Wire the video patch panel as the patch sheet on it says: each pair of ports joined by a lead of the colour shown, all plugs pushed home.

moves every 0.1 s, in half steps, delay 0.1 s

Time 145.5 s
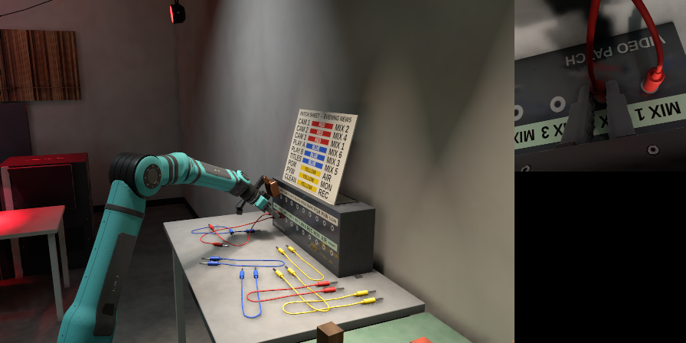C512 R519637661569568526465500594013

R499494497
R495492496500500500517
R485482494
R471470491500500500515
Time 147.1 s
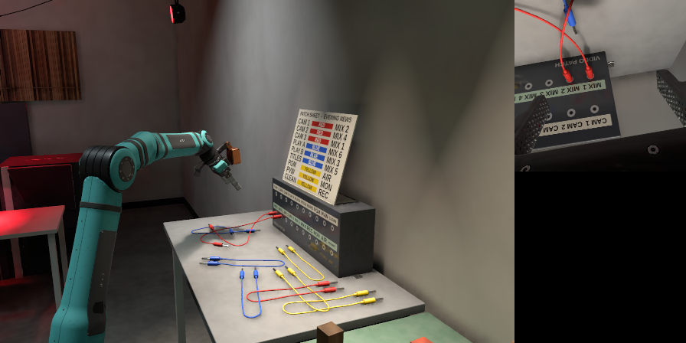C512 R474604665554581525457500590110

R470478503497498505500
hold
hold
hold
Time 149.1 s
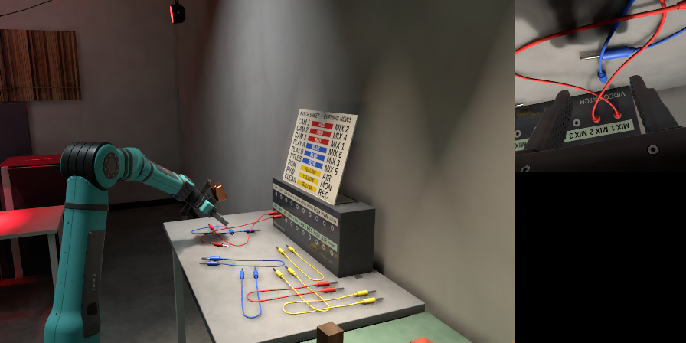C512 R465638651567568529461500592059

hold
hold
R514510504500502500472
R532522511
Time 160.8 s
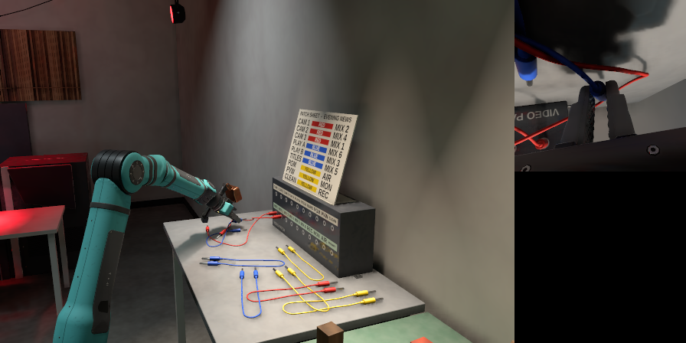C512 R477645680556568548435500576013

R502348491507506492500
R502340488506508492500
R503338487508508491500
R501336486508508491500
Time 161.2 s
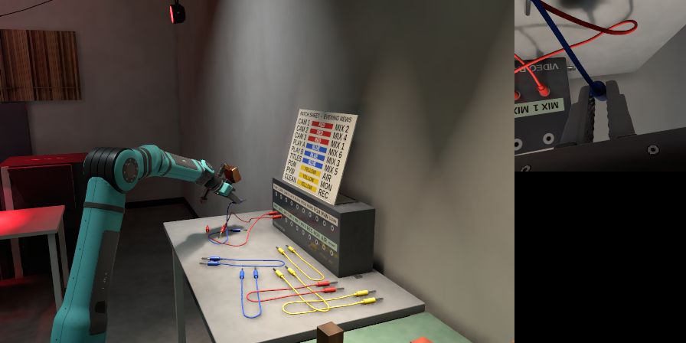C512 R477622679559565548437500578013

R501336486507508491500
R501334488507508491500
R502332487507508490500
R502334487507508490500
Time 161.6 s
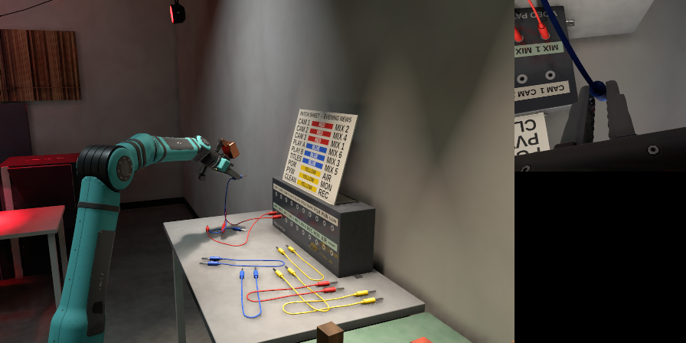C512 R478594677565559548441500580013

R503336485507508490500
R502336487508508489500
R502336487508508488500
R502334487507508490500
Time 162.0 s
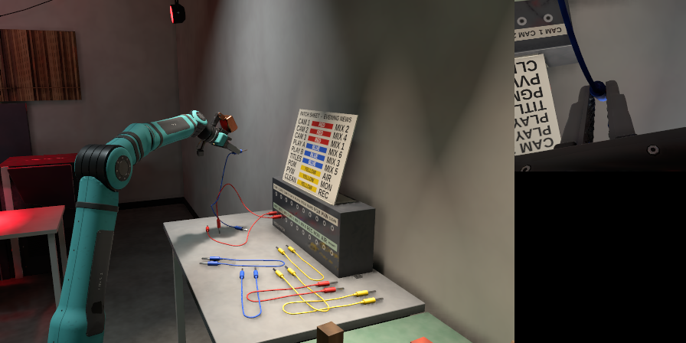C512 R479567675570554547444500583013

R502334487507508490500
R502334485506508490500
R501336484506508490500
R501344479506508490500
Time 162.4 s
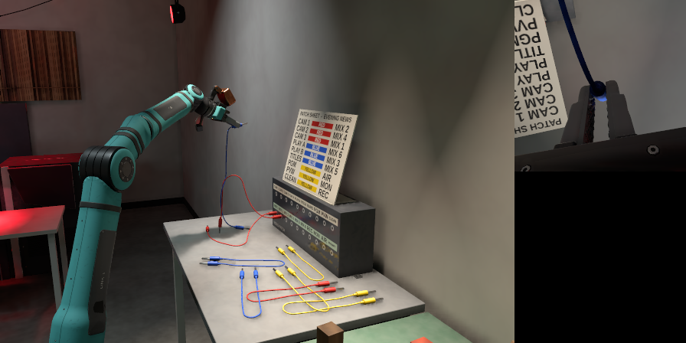C512 R479539673575548545448500586013

R495366465504506493500
R492396442500506500500
R484436411496506507500
R477474384491504516500
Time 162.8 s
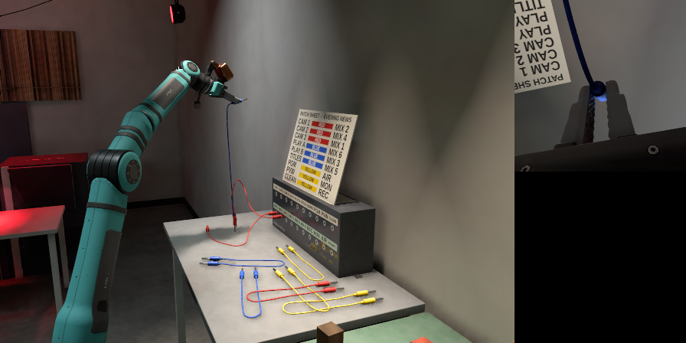C512 R479518670578545544451500587013

R472506362489504521500
R468526352486502526500
R465540348485502528500
R460548353486502527500
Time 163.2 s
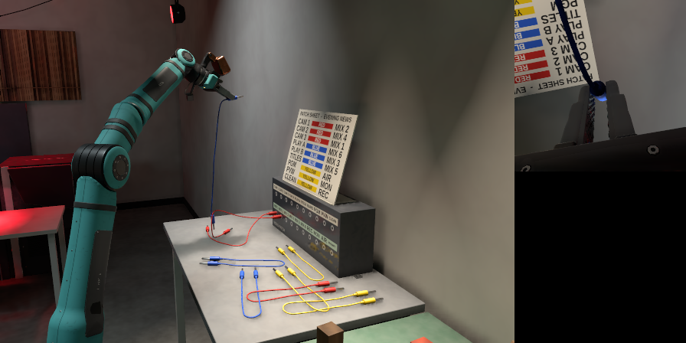C512 R476514650575553539454500589013

R450560370488504523500
R440574390491504518500
R428594416494504512500
R420608437
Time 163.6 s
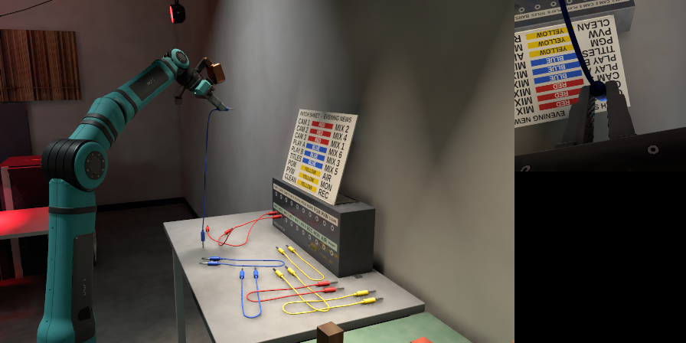C512 R468525625566567534455500589013

R411616449497502505500
R412620457
R416622463499502502500
R430622471
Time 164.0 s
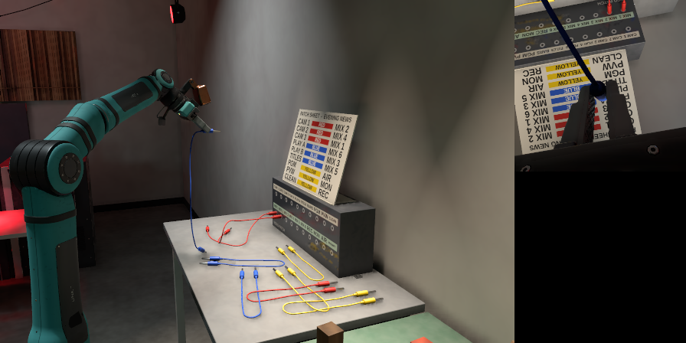C512 R454544615565569532456500590013

R459620485500504500500
R494616499
R535612519
R566608533500502500500
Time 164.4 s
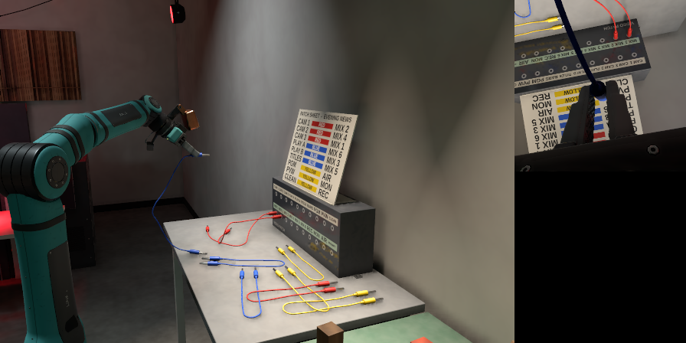C512 R445563612566569531458500591013

R590604543500504500500
R595600543
R568568530
R536534513
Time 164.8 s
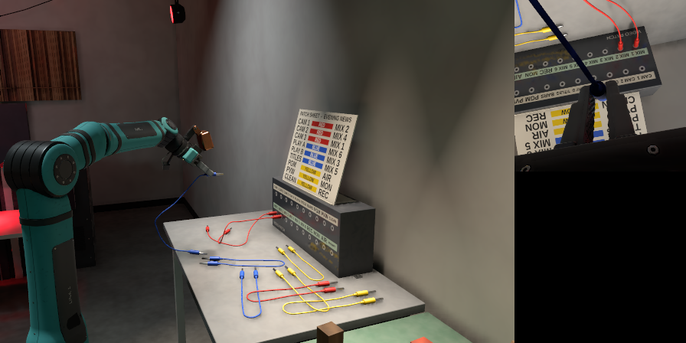C512 R459584619566570529460500592013

hold
hold
hold
hold
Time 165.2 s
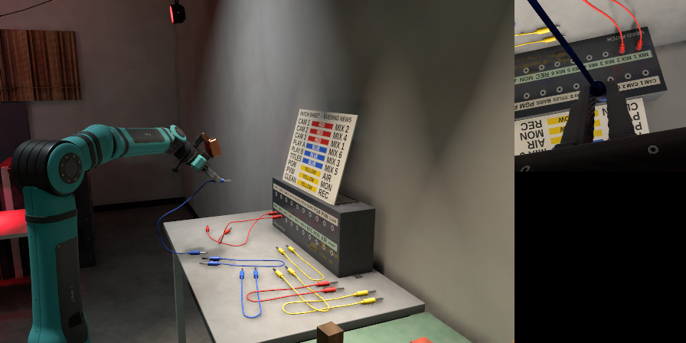C512 R464589621566569529460500592013

R533532514501502498500
R567568531
R597598547501504498500
R602604550
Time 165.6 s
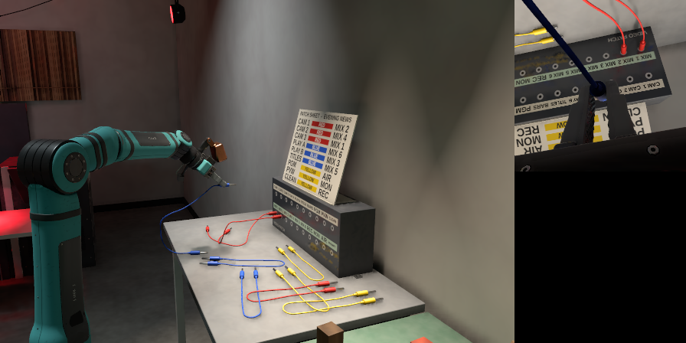C512 R470596625567569528461500592013

R603602548501504498500
R604604548
R603604549501504498500
R603602548
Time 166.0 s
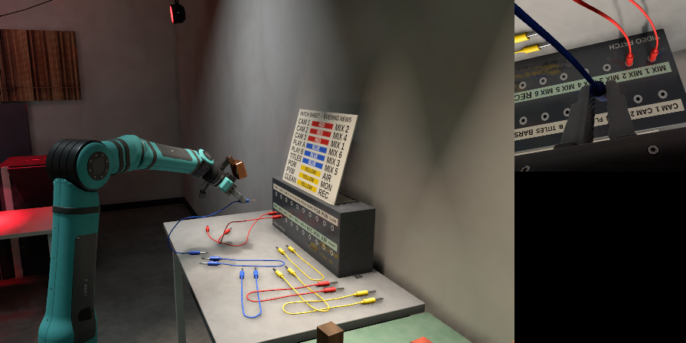C512 R489614634567569527463500593013

R598594546
R591584542503502499500
R579568535
R563552526
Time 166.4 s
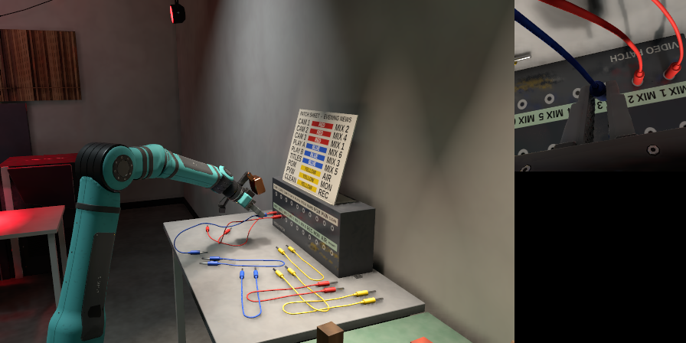C512 R505630642568569526464500593013

R545532517
R528516511
R513506505
hold
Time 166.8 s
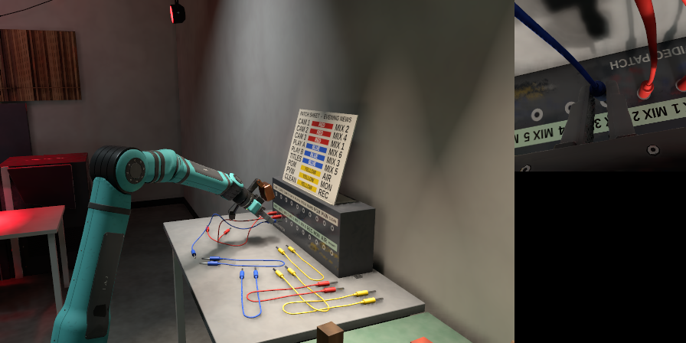C512 R513637645568568526464499593013

hold
hold
hold
hold
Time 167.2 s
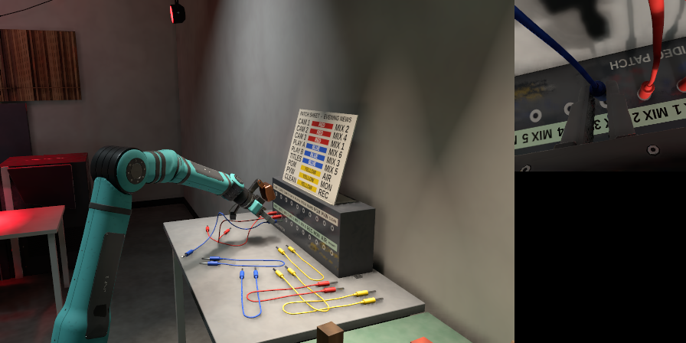C512 R514637645568568527464499593013

R508496501499500497500
R518496503
R526496506499502497500
R528496506
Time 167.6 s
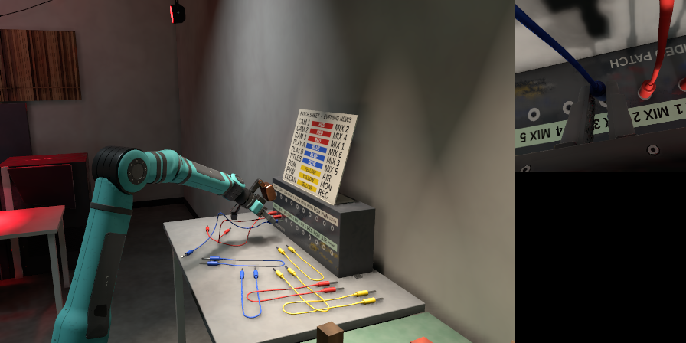C512 R515637646569568526464500593013

R531496509
R533496510
R534498511
R534498511
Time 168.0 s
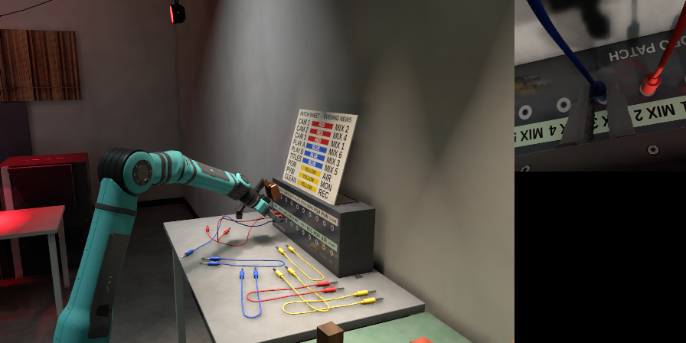C512 R520637648569567526465501594013

R529498509
R530498511
hold
R512496502
